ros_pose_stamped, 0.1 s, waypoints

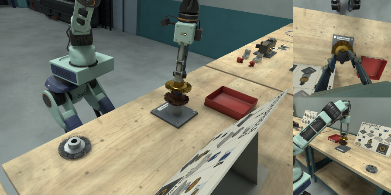R 608 -55 182, 0 0 -100, -25 97 0, 47. Base. Camera 884 -724 497, -45 73 -51, 83 55 6
pose: {position: {x: 0.6081, y: -0.0553, z: 0.1818}, orientation: {x: -0.124, y: 0.992, z: 0.000, w: 0.001}}
gripper: {position: 0.0469}
base: {forward: 0.0000, left: 0.0000, turn_left: 0.000}

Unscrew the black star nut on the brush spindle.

pose: {position: {x: 0.6091, y: -0.0551, z: 0.1823}, orientation: {x: -0.347, y: 0.938, z: -0.003, w: 0.001}}
gripper: {position: 0.0372}
base: {forward: 0.0004, left: 0.0003, turn_left: 0.000}
